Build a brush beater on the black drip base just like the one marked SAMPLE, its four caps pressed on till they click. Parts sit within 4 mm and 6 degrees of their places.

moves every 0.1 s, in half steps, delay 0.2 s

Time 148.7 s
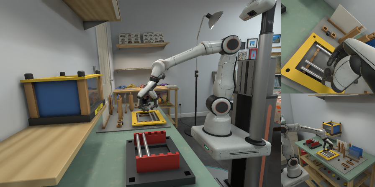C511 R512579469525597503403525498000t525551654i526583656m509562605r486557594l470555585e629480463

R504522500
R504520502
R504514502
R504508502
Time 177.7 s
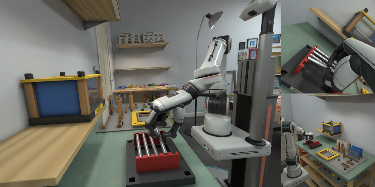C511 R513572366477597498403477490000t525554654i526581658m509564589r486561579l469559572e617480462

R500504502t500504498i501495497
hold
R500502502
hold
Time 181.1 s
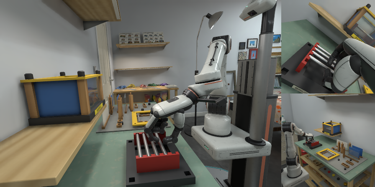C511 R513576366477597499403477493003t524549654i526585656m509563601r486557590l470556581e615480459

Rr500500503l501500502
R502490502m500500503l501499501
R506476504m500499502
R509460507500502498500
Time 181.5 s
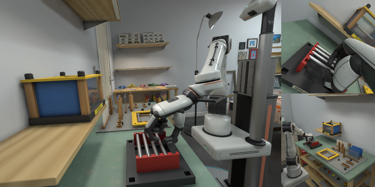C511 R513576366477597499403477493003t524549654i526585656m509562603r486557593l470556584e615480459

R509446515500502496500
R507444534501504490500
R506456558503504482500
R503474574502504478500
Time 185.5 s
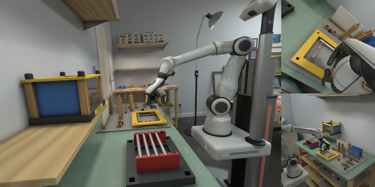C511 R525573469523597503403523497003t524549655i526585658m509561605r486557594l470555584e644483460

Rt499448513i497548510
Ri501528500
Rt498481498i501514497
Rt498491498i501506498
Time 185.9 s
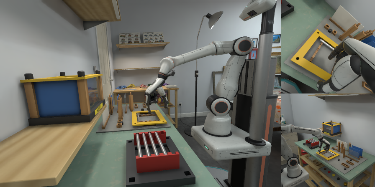C511 R525573469523597503403523497081t523498678i520640679m509561605r486557594l470555584e644483460

hold
hold
hold
hold
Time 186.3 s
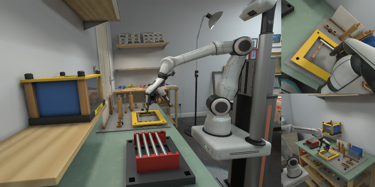C511 R525573469523597503403523497097t521484675i521645677m509561605r486557594l470555584e644483460

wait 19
R500502500t500509502i500495501
R502504502t500515501i500490500
R502506502t500514501i500491500
R502508502t500510500i500494499
R504510502500502500500t500511500i500492500
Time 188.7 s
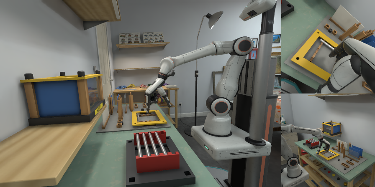C511 R525574469523597503403523497084t522494677i521637680m509561605r486557594l470555584e644483460

R506512502t500511500i500490500
R504512500t500510500i500490500
R504512500t500510500i500491500
R504510502t500509500i500490500
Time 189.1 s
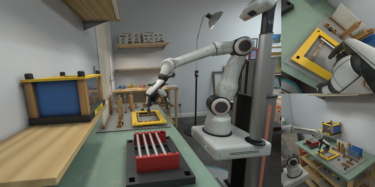C511 R526576470523597502403523498061t522510677i522624679m509561605r486557594l470555584e644483459

R504510502t500509500i500490500
R504510502t500509500i500489500
R502510500t500509500i500487500
R502506500t500509500i500494500
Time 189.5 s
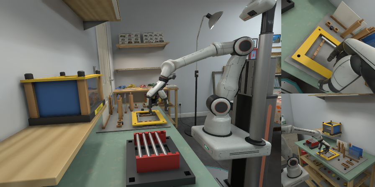C511 R527579470523597503403523498043t522522677i522611679m509561605r486557594l470555584e644483459

Rt500499499i500498499
R500500502t500504499i500493499m500500499r500500499
Rt500502500i500496500m500500501r499500500
R500500500t500504500
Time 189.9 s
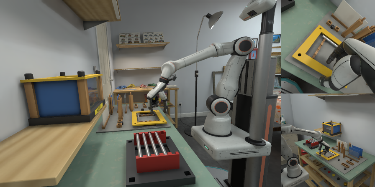C511 R527580470523597503403523498032t522529676i522602678m509561605r486557594l470555584e644483459

Rt500501500i500499500m500501501
Rt500507499i500492498m500501497r500501498l500501498
R502502500t499500500i500499500m499500500r501500500l500500501
Rt499500500i499503500m500500501l500500501
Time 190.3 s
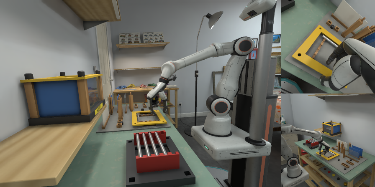C511 R527580470523597503403523498026t522533676i522598678m509562605r485557594l470555584e644483459

R502504500r500500501
R502506500500500502500
R502508502498500504500
R502508502498500504500
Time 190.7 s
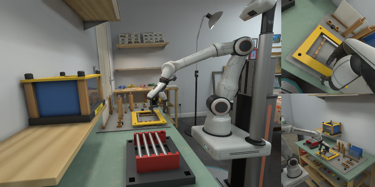C511 R527581470523597503403523498025t521534676i521598678m509562606r486557594l470555585e645484459

R502510500500500504500
R502510500
R502510502500500502500
R500510502
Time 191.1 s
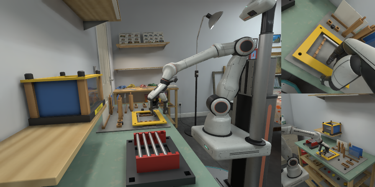C511 R527583470520598502402520497025t521534676i521599678m509562606r486557594l470555585e646484459

R500508500500500504500
R500506500
hold
R500504500
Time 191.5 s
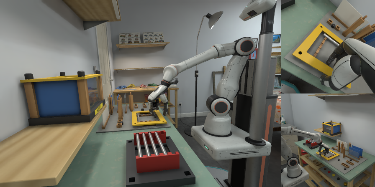C511 R527585470518598502402518497025t521534676i521599678m509562606r486557594l470555585e646484458

hold
R500500500i500500501
Ri500501501
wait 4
Ri500499500
Rt500504500i500495500
R502500500
Ri500494500
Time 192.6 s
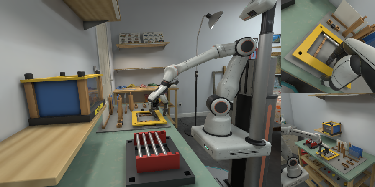C511 R527585470517598502402518498023t521535676i521597678m509562605r486557594l470555585e646484458

Rt500503501i500494500
Ri500494500
Rt500504500i500499499
Rt500506499i500500499
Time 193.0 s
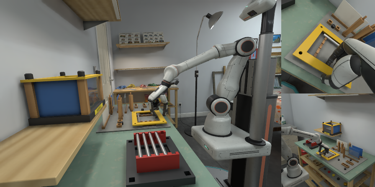C511 R527585470518598502402518498017t521539677i521592679m509562605r486557594l470555585e647484458

Rt500506500
R500498502t501504499i501493499m500500499l500500499
Rt501509497i502486497m500500496r500501496l501501497
Rt502515495i503480494m500499495r500500496l501501496
Rt501516495m500500495r500500496l501501496
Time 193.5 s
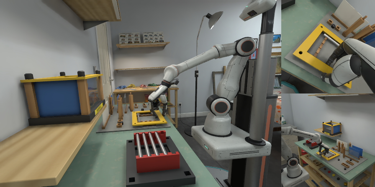C511 R527585470518598502402518497013t521542677i522592678m509562606r486557594l470555585e647484458

Rt501517496m500500495r500500496l501501496
Rm500500496r500501496
Rm500500496r500501496l500501497
Rm500500496r500501496l500500497
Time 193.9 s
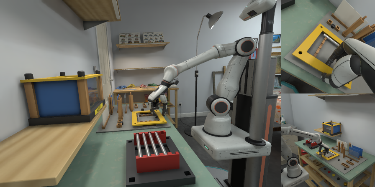C511 R527585470518598502402518498012t522542676i522589678m509562598r486557587l470557579e646484458

Rm500500496r500501496l500501497
Rm500500496r500501496l500501497
Rm500501496l500501497
R500496500r499502498l500501498
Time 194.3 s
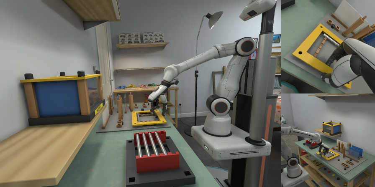C511 R527585470518598502402518498012t522543677i522590678m510562594r486558583l470558575e646484458

R500492500
R498492500
R494496500
R490498501
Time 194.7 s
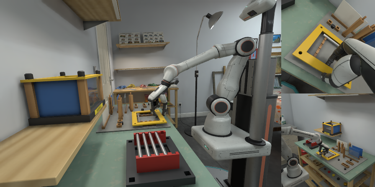C511 R527584470518598502402518498012t522543677i522590678m510563590r486560580l469560572e647484458

R490496501
R490496499
R490498499
R490498499
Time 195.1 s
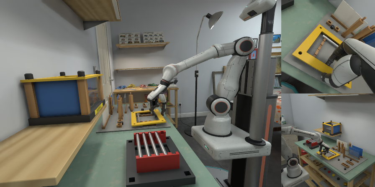C511 R526584470518598502402518498012t521543677i522589678m510563590r486560580l469560572e645484459

R490498501
R490498501
R490498499498500502500
R490498499
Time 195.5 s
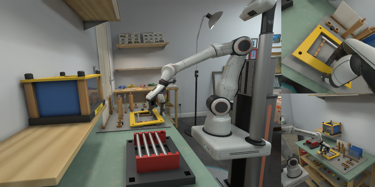C511 R523584469518598503402518497012t521543677i522589678m510563590r486560580l469560572e642483460

R492498501
R494498500
hold
hold
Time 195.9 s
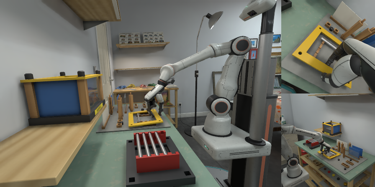C511 R521583469518598502402518497012t521543676i522590678m510563590r486560580l469560572e640482460

R500500502
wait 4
R500500500
R500502500
R500504500
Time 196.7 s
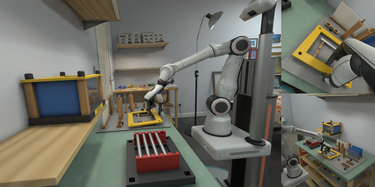C511 R521584469518598502402518497012t521543676i522589678m510563590r486560580l469560572e640482460

Rt503517495i502483495m499501499r500501499
R502502500
R502502500
hold
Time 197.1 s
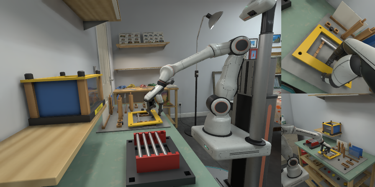C511 R521584469517598502402518497013t521543676i522590678m509564589r486561580l469560572e640482460

hold
R500500502t502515496i502484496
Rt501507498i501493498
Rt500499500i500500499
R500500500t500499500i500501500
Rt500499500i500502500
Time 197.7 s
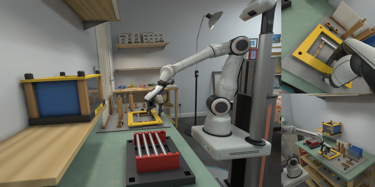C511 R521585469517598502402517497014t521541676i522590678m509564589r486561580l469560572e640482460

Rt500498500i500502500
Rt501496500i500503500
Rt501495500i500504500m500498507r500498506l501498505
Rt500497500i500504500m500499506r500498505l500498504
Rm500499510r500498509l501497508
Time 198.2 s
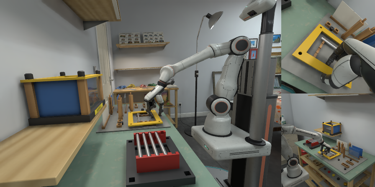C511 R521585469517598502402517497020t521538677i522594678m509564589r486561580l469559572e640482460

Rl500499505
Rm500501505r500499507l500500504
Rm500500503r500500503l500500502
Rm500500503r500500503l501499503
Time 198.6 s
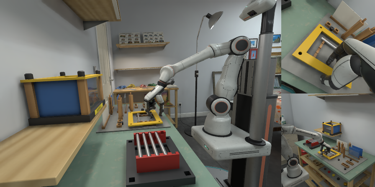C511 R521585469517598502402517497023t521535677i522598678m509562600r486558590l469556581e640482460

Rm500500503l501500502
Rm500500503r500499501l501500502
R500494500
R500486500m500500502l500499501
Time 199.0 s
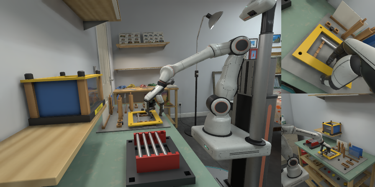C511 R521585469517598502402517497023t521535677i522598678m509562604r486557594l470556584e640482460

R496478500
R492470501
R484468501500500502500
R474472498500500504500
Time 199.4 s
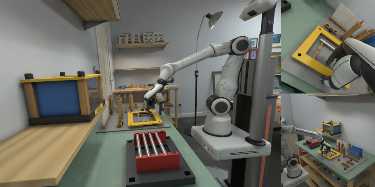C511 R520581469517599502402517497023t521535677i522598678m509562605r486557594l470555585e641482460

R464482497500500506500
R460494497501500508500
R458498499499500510500
R460500499499500512500
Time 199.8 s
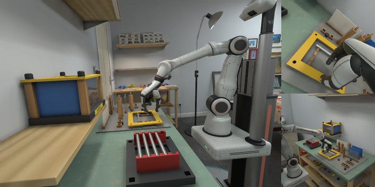C511 R512576469513599502401513497023t521535677i522598678m509562606r486557594l470555585e637481461

R458500499499500512500
R458500497499500512500
R458500497499500512500
R460502497499500512500
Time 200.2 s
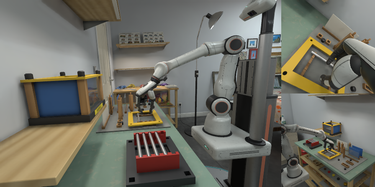C511 R502576468506600502400506497023t521535677i522598678m509562606r486557594l470555585e631480463

R466506499499500510500
R474512500499500508500
R482514499
R490512499500502504500
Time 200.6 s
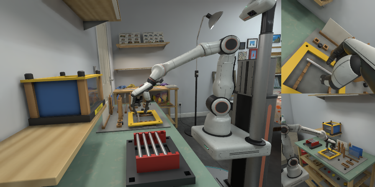C511 R494578468500600501400500497023t521535677i522598678m509562606r486557594l470555585e626480464

R494506500
hold
R500500500500500502500
hold
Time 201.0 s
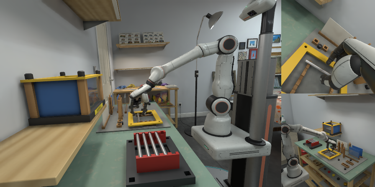C511 R492580467498600501400498498023t521535677i522598678m509562606r486557594l470555585e624480464

Rt500501500
Rt500507500i500494500
R502502500t500511500i500489500
R502504502t500502500i500498500l500500499
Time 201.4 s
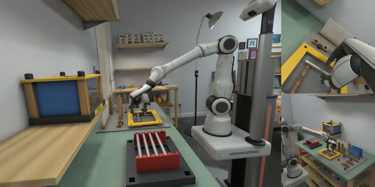C511 R492580467498600501400498498022t521536677i522598678m509562606r486557594l470555585e625480464

R500506502t500499500i500499500
R500506500t500503500i500496500
R500508500500500502500t500504499i500495499m500500499
R502508502t500501500i500499500l501500500
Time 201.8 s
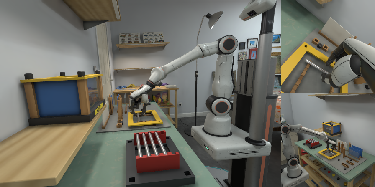C511 R492581467498600501400498498013t521542677i522591678m509562606r486557594l469555584e624480464

R502508502t500499500i499500500
R500506500t500504499i500496499m500500499r500501499l500500499
R500508500t500502500i500498500m500500501r500501500l500500501
R500508500t500502500i500498500m499500500l500501500
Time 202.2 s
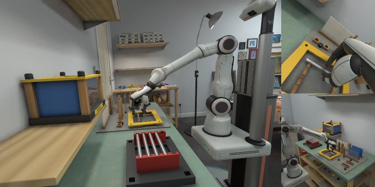C511 R492583468497600501400497498009t521544676i522588678m509562605r486557594l470555584e624480464

R502508500t500498501i500502501m500500501r500500501l500500501
R502506500t500501500i500499500
R502504500t500500501i500501500
R500504500
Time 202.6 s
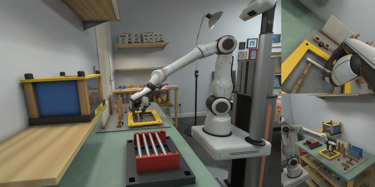C511 R492585467497600501400497498007t521546676i522586678m509562606r486557594l470555585e623480464

hold
R500502500t500500499
hold
hold
